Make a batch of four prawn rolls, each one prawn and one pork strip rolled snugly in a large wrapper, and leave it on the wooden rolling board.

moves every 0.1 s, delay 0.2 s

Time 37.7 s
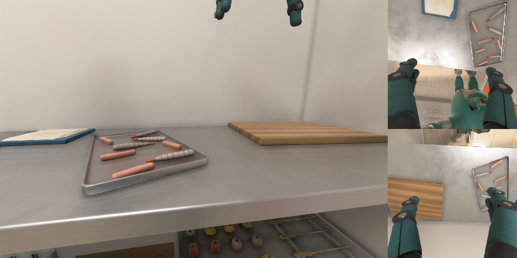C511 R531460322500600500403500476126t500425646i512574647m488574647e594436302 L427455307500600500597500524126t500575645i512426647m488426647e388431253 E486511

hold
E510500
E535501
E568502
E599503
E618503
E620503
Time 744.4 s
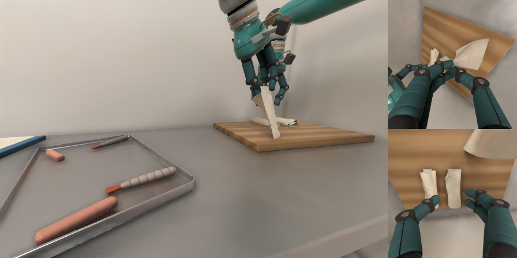C512 R562504377500600500402500479047t500467645i512532646m488531647e592446308 L545494346548582531431557456000t500502645i512494647m488497646e459458283 E482512

L508496501500492500500
L508495501500492500500
L507496502500493500500
L505498502500495500500
hold
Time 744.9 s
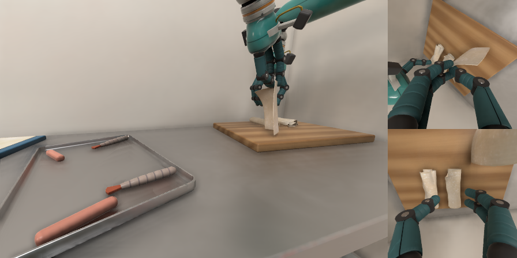C512 R562504377500600500402500479047t500467645i512532646m488531647e592446308 L549491347543582538439558446000t500502645i512494647m488497646e464455281 E482512

L501500500500499500500
hold
hold
hold
hold
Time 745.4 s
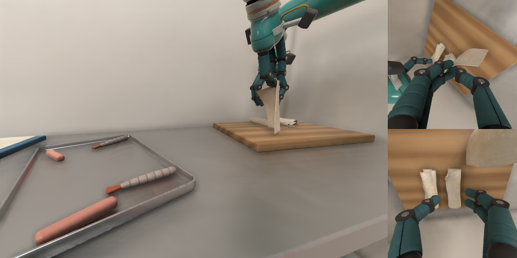C512 R562504377500600500402500479047t500467645i512532646m488531647e592446308 L550491347542582539440558445000t500502645i512494647m488497646e465454281 E482512

hold
hold
hold
hold
hold
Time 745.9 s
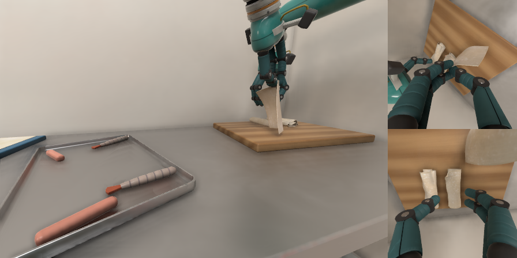C512 R562504377500600500402500479047t500467645i512532646m488531647e592446308 L550491347542582539440558445000t500502645i512494647m488497646e465454281 E482512

hold
hold
hold
hold
hold
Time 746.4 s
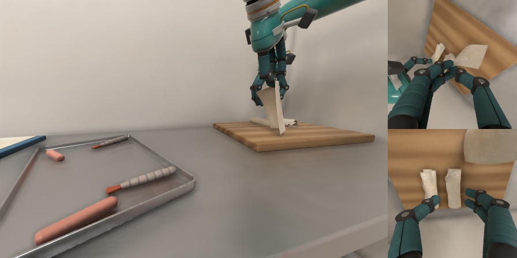C512 R562504377500600500402500479047t500467645i512531646m488531647e592446308 L550491347542582539440558445000t500502645i512494647m488497646e465454281 E482512

hold
L500502500
L499504501
L498507501
L497508501
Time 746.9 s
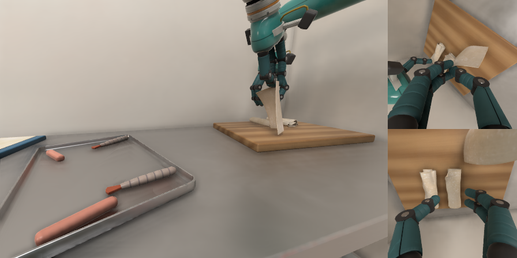C512 R562504377500600500402500479047t500467645i512532646m488531647e592446308 L550492347542582539440558445000t500502645i512494647m488497646e465455281 E482512

L495507500e494500502
L493506499499500501500
L492505498
L491507499499500501500
L491505499499500501500
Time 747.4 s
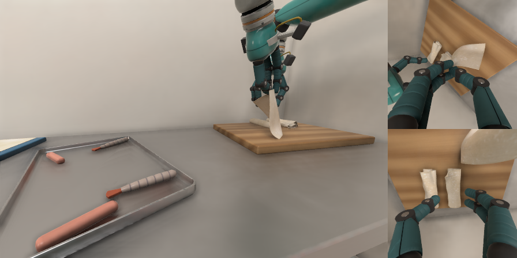C512 R563504379500600500402500479047t500467645i512531646m488531647e592444311 L547495349542582538440557444000t500502645i512494647m488497646e462455284 E482512

L491505498
L492505498500500501500
L492505498499500501500
L493505498
L494505499499500501500
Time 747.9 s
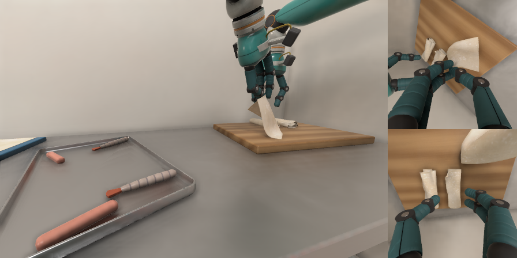C512 R563503379500600500402500479047t500467645i512532646m488531647e592444311 L542498349540584537439555443000t500502645i512494647m488497646e457456285 E482512

L493506500
L493506499499500501500
L493506499499500501500
L493506498499500501500
L494506498499500501500
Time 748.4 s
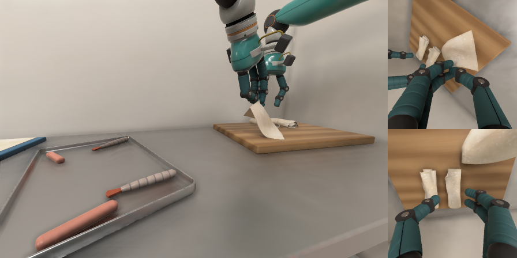C512 R563503379500600500402500479047t500467645i512531646m488531647e592444311 L539501348539585536438553443000t500502645i512494647m488497646e454457286 E482512

L496504498
L498502499
hold
hold
hold
hold
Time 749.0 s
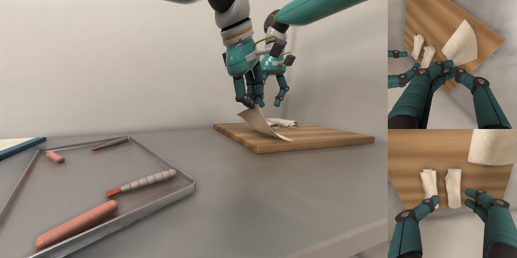C512 R563503379500600500402500479047t500467645i512532646m488531647e592444311 L537503347538585535437552442000t500502645i512494647m488497646e452458286 E482512

L499501500
L498503499499500501500
L497505499
L497507499499500502500
L496507499499500502500
L496507498498500501500e497499500
L495507498
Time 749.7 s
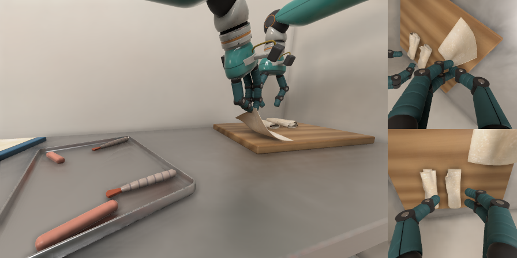C512 R563503379500600500402500479047t500467645i512532646m488531647e592444311 L535506347536587534436549441000t500502645i512494647m488497646e451459286 E482512

L494507499499500501500
L494507499
L495508499
L495508499
L494508499500500501500
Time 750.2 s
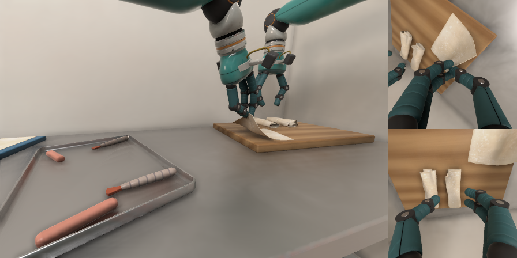C512 R563503379500600500402500479047t500467645i512532646m488531647e592444311 L532509346535588532435548440000t500502645i512494647m488497646e449460287 E482512

L494507498
L495507497500501500500
L495506498
L494506498500501500500
L496507497500501500500
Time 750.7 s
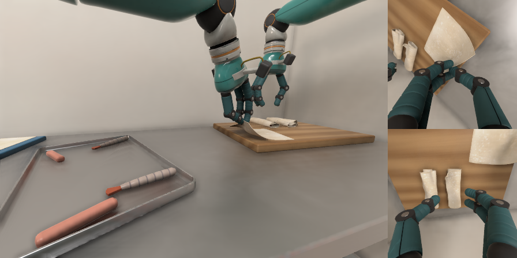C512 R563503379500600500402500479047t500467645i512532646m488531647e592444311 L529513345535588532435547441000t500502645i512494647m488497646e445462287 E482512

L497508496500501500500
L497508496500502499500
L496507496501502498500
L497505497501502498500
L498504499501502499500
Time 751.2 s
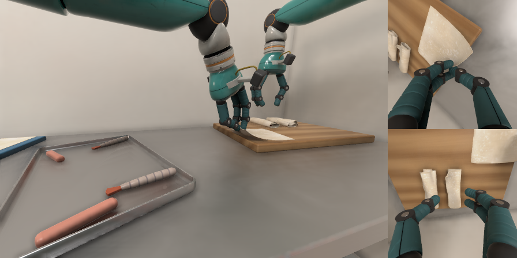C512 R563503379500600500402500479047t500467645i512531646m488531647e592444311 L527517343537588532434548443000t500502645i512494647m488497646e442464287 E482512

hold
L499501500
hold
L500500500
hold
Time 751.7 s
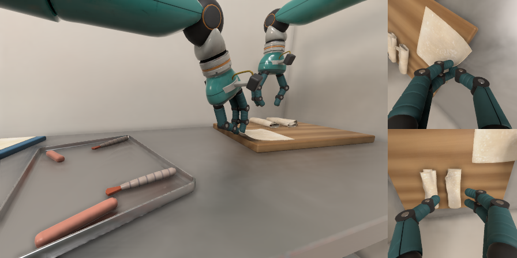C512 R563503379500600500402500479047t500467645i512531646m488531647e592444311 L526518343538587532433550445000t500502645i512494647m488497646e439466287 E482512

hold
L499501499
hold
L498502499
L498502498
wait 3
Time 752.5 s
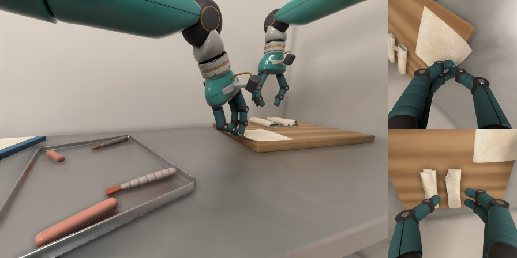C512 R563503379500600500402500479047t500467645i512531646m488531647e592444311 L526519342539587532433550445000t500502645i512494647m488497646e438466287 E482512

Lt500497498i500505497m500501499
Lt500505500i500498499m500494501
Lt500514501i500490499m500487501
Lt500517501i500488500m500485501
Lt500515501i500489500
Lt500507500
hold
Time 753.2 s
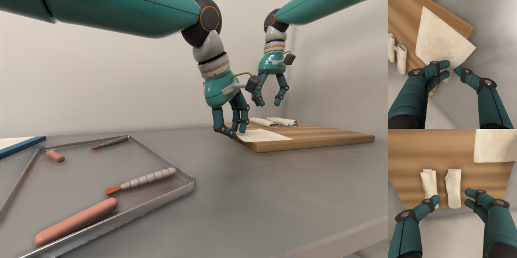C512 R563503379500600500402500479047t500467645i512532646m488531647e592444311 L525519342538587532433550445012t500515645i512486646m488486646e438466287 E482512

Li500499500
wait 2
L499498500
L498495499
L497491499
L496488499
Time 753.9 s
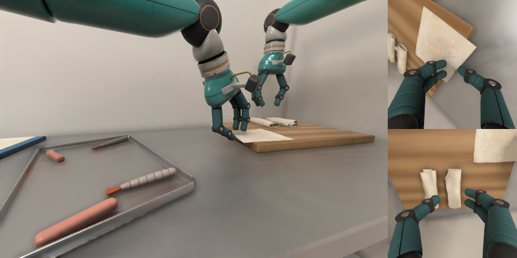C512 R563503379500600500402500479047t500467645i512531646m488531647e592444311 L525518342538587532433550445021t500520645i512481646m488482647e437465287 E482512

L494486498
L494486497e493489499
L494486498
L494486498
L494486499
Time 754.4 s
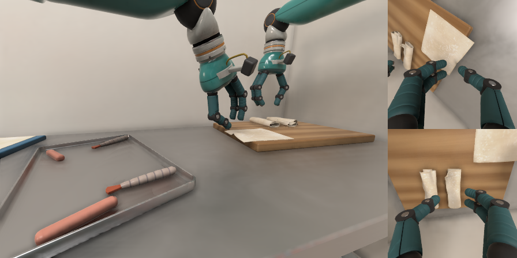C512 R562505377500600500402500479047t500467645i512532646m488531647e592446308 L522513338538587532433550445021t500520645i512481646m488482647e434462284 E482512

L494488499499500501500
L495489500
L496491500
L497495500
L499498500
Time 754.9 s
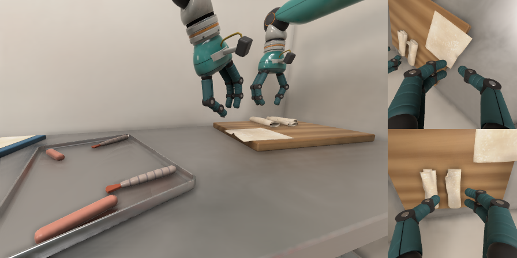C512 R562504377500600500402500479047t500467645i512531646m488531647e592446308 L519506338538587531433549445021t500520645i512481646m488482647e432459283 E482512

hold
hold
Rt500505500i500495500m500495500 L493498498499498501500
L485496496499496502500
Rt500505500m500495500 L476493495498495502500
Rt500505500i500495500m500495500 L470491494497493502500e479488493
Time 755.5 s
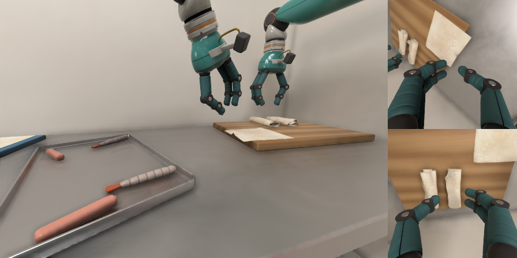C512 R562504377500600500402500479043t500469645i512530646m488529647e592446308 L516504337536588531434548443021t500520645i512481646m488482647e429457283 E482512

Rt500503500i500498500m500498500 L468490494497492502500
Rt500511497i500491498m500491498 L468491494498493503500
Rt500503499i500498499m500497499 L468493492497492503500
R499500499t500510497i500492498m500492498 L468494490497492502500
R495499494500501500500t500496502i500502501m500502501 L467496490497492502500
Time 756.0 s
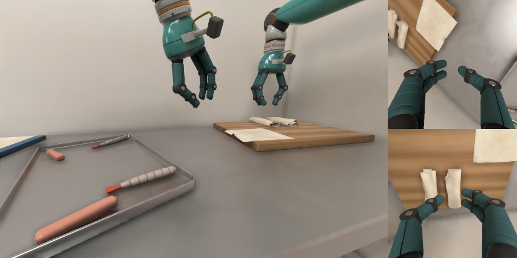C512 R562504377500600500402500479026t500478644i512522646m488522646e592446308 L499500334528590532440543432021t500520645i512481646m488482647e417452278 E482512

R490498488500503500500m500503501 L467498491497492502500e479491488
R483498482500504500500 L467499491498491502500
R478497478500505500500 L468500490498491502500
R476498476500506500500 L468500489497491501500
R476498475500506500500 L468498488498492501500
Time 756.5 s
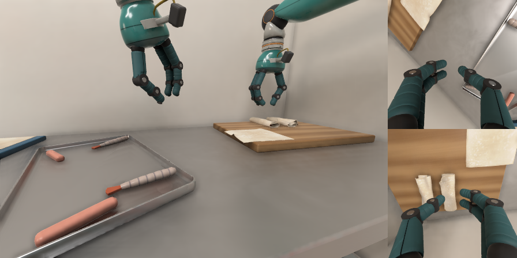C512 R558502374500600500401500483029t500476646i512522646m488522646e595443309 L483497332521592532450538423021t500520645i512481646m488482647e407447275 E482512

R475499474499506500500 L467499487498492501500
R474498473499506501500e500493497 L467500487498491501500
R474498473500506501500 L467501488498491501500
R475499473500506500500 L468501489498491501500
R475500474499506500500 L468501490498491501500e482497481
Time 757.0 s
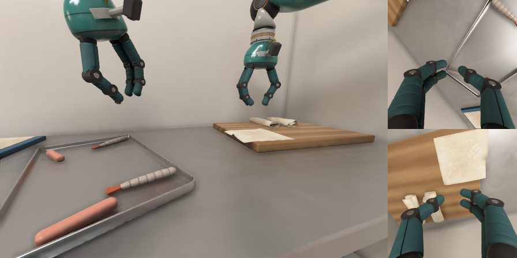C512 R544501360500600500400500494030t500476646i512523646m488523646e596440307 L465496325514594532463534414021t500520645i512481646m488482647e394447266 E482512

R475500474499506500500 L467501490498491501500
R476500474500507500500 L467500490498491500500
R477500473500507500500 L467500489498490500500
R477499473499506501500 L467498488498490501500
R477500474499506501500 L467499488498491501500e486496477
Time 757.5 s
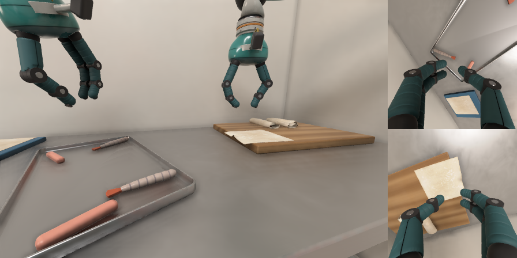C512 R529502344500600501400500508030t500476646i512523646m488523646e594437307 L445498318507595530480531407021t500520645i512481646m488482647e382447252 E482512

R476501474500507500500 L467500490498491500500
R475501473500507500500e485492503 L467500491498490500500
R476501473499507500500 L468502489498490500500
R478500473499507500500 L469503487498490500500
R478500474500507501500 L469505488497491501500e491498478
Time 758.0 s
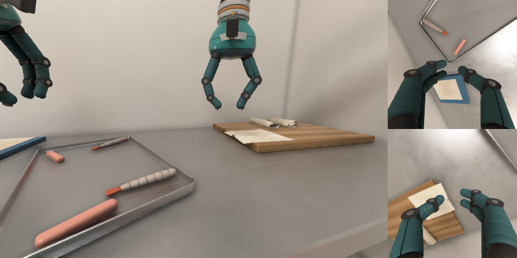C512 R517502331500600500402500519030t500476646i512523646m488523646e588434308 L428497313502596528496528404021t500520645i512481646m488482647e376446242 E482512

R478502474500507501500e481492503 L469509488497491501500
R477503474500507500500 L468510489498490500500
R475503474500507500500 L468511490498490499500
R476504474499507500500 L468514490497491499500
R476502475499507500500 L470512490497491500500
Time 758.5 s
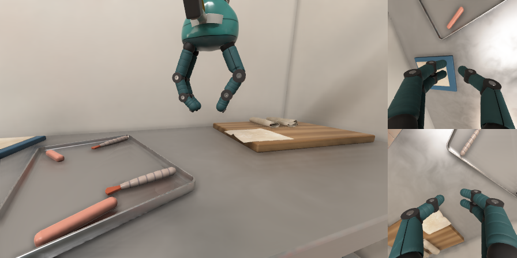C512 R503502314500600501406500534030t500476646i512523646m488523646e575429311 L408501305497597523516523404021t500520645i512481646m488482647e370447228 E482512

R476503473500507500500e472491500 L476510492498492500500
R477504472500507501500 L483507494499495500500
R479505472500507501500 L491503496
R480507474500507500500
R481510475499506500500e471495497
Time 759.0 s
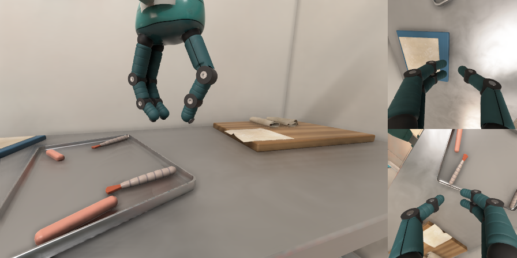C512 R490506297500600500412500547030t500476646i512523646m488523646e559427309 L395508299495598519528519406021t500520645i512481646m488482647e367450219 E482512

R481511475499506501500
R481514475500506500500
R482517476500505500500 L500500500500499500500
R486516481500504501500
R490512486500503501500
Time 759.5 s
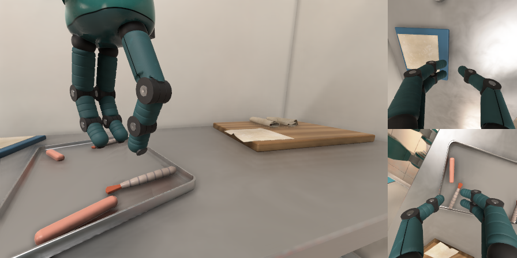C512 R479512283500600500418500557030t500476646i512523646m488523646e542426307 L395508298495598519529519406021t500520645i512481646m488482647e367450219 E482512

R495506493500502500500
R498502498
hold
hold
R498503500500502500500t500505499i500497500m500496500e500506501 Le500506501
